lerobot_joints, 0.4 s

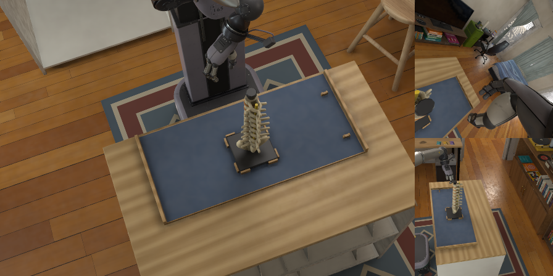R joints 166 12 38 99 -52 -94 116, 428 -110 1235, 0 0 -100, 28 -96 0, 40, tips 12 13 105, 20 66 106, 5 66 105, -9 34 56. Torso joints 806. Base. Camera 1182 -318 2475, -43 8 -90, 33 94 -7
{"j1.pos": 166.0, "j2.pos": 11.9, "j3.pos": 38.0, "j4.pos": 98.7, "j5.pos": -51.8, "j6.pos": -93.8, "j7.pos": 116.3, "grip.pos": 50, "thumb_x.pos": 12.5, "thumb_y.pos": 12.7, "thumb_z.pos": 104.6, "index_x.pos": 19.7, "index_y.pos": 65.8, "index_z.pos": 105.6, "middle_x.pos": 5.2, "middle_y.pos": 65.7, "middle_z.pos": 105.5, "ring_x.pos": -8.5, "ring_y.pos": 33.7, "ring_z.pos": 55.5, "t1.pos": 805.8, "forward.pos": 0.0, "left.pos": 0.0, "turn_left.pos": 0.0}

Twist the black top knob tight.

{"j1.pos": 166.1, "j2.pos": 13.7, "j3.pos": 38.9, "j4.pos": 99.8, "j5.pos": -52.9, "j6.pos": -94.9, "j7.pos": 116.9, "grip.pos": 51, "thumb_x.pos": 12.2, "thumb_y.pos": 12.0, "thumb_z.pos": 104.5, "index_x.pos": 20.2, "index_y.pos": 66.4, "index_z.pos": 105.6, "middle_x.pos": 5.2, "middle_y.pos": 66.2, "middle_z.pos": 105.4, "ring_x.pos": -8.6, "ring_y.pos": 33.9, "ring_z.pos": 55.1, "t1.pos": 805.9, "forward.pos": 0.0, "left.pos": 0.0, "turn_left.pos": 0.0}
